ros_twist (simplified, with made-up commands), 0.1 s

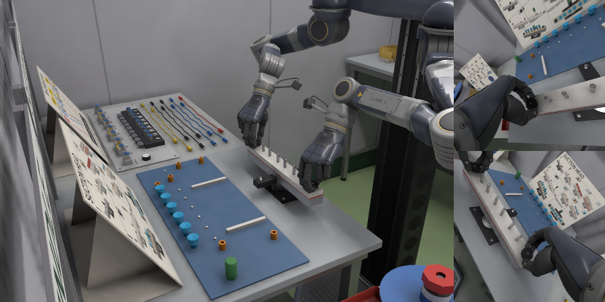R 380 -146 87, 0 0 -100, 88 48 0, 20, tips 14 31 123, 23 68 124, 6 65 125, -10 40 61, -21 40 55. L 381 141 88, 0 1 -100, -95 -30 0, 19, tips 16 -29 124, 23 -64 126, 4 -62 124, -9 -40 60, -21 -40 54. Base. Camera 946 848 625, -38 -81 -45, -90 44 -3

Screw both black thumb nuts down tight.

right_twist: {linear: {x: 0.000, y: 0.000, z: 0.000}, angular: {x: 0.03, y: 0.03, z: -0.74}}
right_gripper: {position: 0.005}
right_thumb: {thumb_x: 0.000, thumb_y: 0.000, thumb_z: 0.000}
right_index: {index_x: 0.000, index_y: 0.000, index_z: 0.000}
right_middle: {middle_x: 0.000, middle_y: 0.000, middle_z: 0.000}
right_ring: {ring_x: 0.001, ring_y: -0.002, ring_z: -0.027}
right_little: {little_x: -0.004, little_y: -0.002, little_z: -0.014}
left_twist: {linear: {x: 0.009, y: 0.002, z: -0.011}, angular: {x: 0.01, y: 0.01, z: -0.72}}
left_gripper: {position: 0.005}
left_thumb: {thumb_x: 0.000, thumb_y: 0.000, thumb_z: 0.000}
left_index: {index_x: 0.000, index_y: 0.000, index_z: 0.000}
left_middle: {middle_x: 0.000, middle_y: 0.000, middle_z: 0.000}
left_ring: {ring_x: 0.001, ring_y: -0.010, ring_z: -0.016}
left_little: {little_x: -0.007, little_y: 0.002, little_z: -0.020}
cmd_vel: {linear: {x: 0.000, y: 0.000}, angular: {z: 0.00}}
